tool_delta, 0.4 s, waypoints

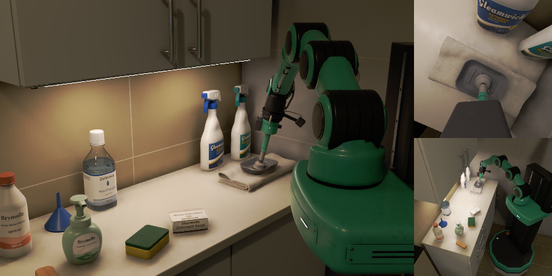R 172 505 1384, -17 98 14, 18 -10 98, 40. Camera 534, 0 28 96, 100 0 0

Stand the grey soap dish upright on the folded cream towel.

R499499489500500500500
